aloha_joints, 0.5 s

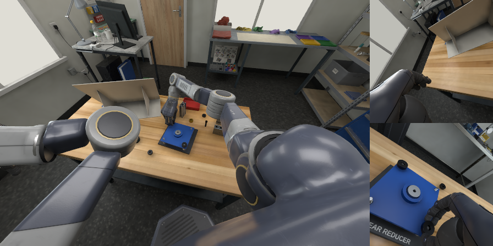R joints 21 75 -81 22 107 -100 -123, 568 -219 866, 1 0 -100, -57 82 0, 20, tips 16 28 124, 24 63 125, 7 64 125, -10 43 56, -22 41 51. L joints -38 95 64 111 -69 -100 -66, 468 275 1120, 0 0 -100, -100 -1 0, 96, tips 15 12 123, 21 -106 124, 4 -106 125, -13 -107 122, -28 -104 102. Torso joints 581. Base. Head -30 50. Camera 101 -39 1438, 56 -32 -76, -50 -87 0
[-0.661, 1.662, 1.118, 1.929, -1.196, -1.738, -1.151, 1.00, 0.015, 0.012, 0.123, 0.021, -0.106, 0.124, 0.004, -0.106, 0.125, -0.013, -0.107, 0.122, -0.028, -0.104, 0.102, 0.360, 1.317, -1.409, 0.382, 1.865, -1.749, -2.152, 0.21, 0.016, 0.028, 0.124, 0.024, 0.063, 0.125, 0.007, 0.064, 0.125, -0.010, 0.043, 0.056, -0.022, 0.041, 0.051, 0.581, 0.000, 0.000, 0.000, -0.518, 0.866]

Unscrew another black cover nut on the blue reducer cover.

[-0.660, 1.663, 1.118, 1.929, -1.197, -1.740, -1.151, 1.00, 0.015, 0.012, 0.123, 0.021, -0.106, 0.124, 0.004, -0.106, 0.125, -0.013, -0.107, 0.122, -0.028, -0.104, 0.102, 0.305, 1.328, -1.414, 0.303, 1.847, -1.793, -2.239, 0.06, 0.016, 0.045, 0.119, 0.022, 0.055, 0.123, 0.006, 0.056, 0.122, -0.010, 0.043, 0.056, -0.021, 0.041, 0.051, 0.581, 0.000, 0.000, 0.000, -0.518, 0.866]
